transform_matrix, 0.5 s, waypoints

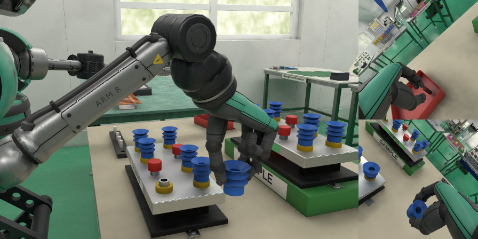R 460 -445 175, -1 1 -100, 97 23 -1, 29, tips 15 23 124, 24 66 125, 7 68 125, -10 43 56, -22 42 51. L 773 295 63, 20 -2 -98, -97 15 -20, 14, tips 15 -32 124, 23 -58 125, 6 -63 126, -10 -42 59, -22 -41 53. Base. Camera 244 -836 373, 31 92 -26, 95 -32 0
right matrix: -0.234 0.972 -0.011 0.460 0.972 0.234 0.011 -0.445 0.013 -0.008 -1.000 0.175; gripper: 0.029; thumb: 0.015 0.023 0.124; index: 0.024 0.066 0.125; middle: 0.007 0.068 0.125; ring: -0.010 0.043 0.056; little: -0.022 0.042 0.051
left matrix: -0.149 -0.968 0.202 0.773 -0.989 0.147 -0.025 0.295 -0.006 -0.204 -0.979 0.063; gripper: 0.014; thumb: 0.015 -0.032 0.124; index: 0.023 -0.058 0.125; middle: 0.006 -0.063 0.126; ring: -0.010 -0.042 0.059; little: -0.022 -0.041 0.053
base: 0.000 0.000 0.000

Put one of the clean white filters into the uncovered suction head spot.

right matrix: -0.234 0.972 -0.010 0.459 0.972 0.234 0.011 -0.445 0.013 -0.007 -1.000 0.175; gripper: 0.013; thumb: 0.019 0.059 0.110; index: 0.021 0.045 0.117; middle: 0.005 0.049 0.117; ring: -0.011 0.043 0.056; little: -0.021 0.041 0.052
left matrix: -0.666 -0.735 0.128 0.616 -0.745 0.662 -0.076 0.382 -0.028 -0.146 -0.989 0.073; gripper: 0.024; thumb: 0.015 -0.027 0.124; index: 0.023 -0.066 0.125; middle: 0.006 -0.066 0.126; ring: -0.010 -0.039 0.066; little: -0.021 -0.039 0.059
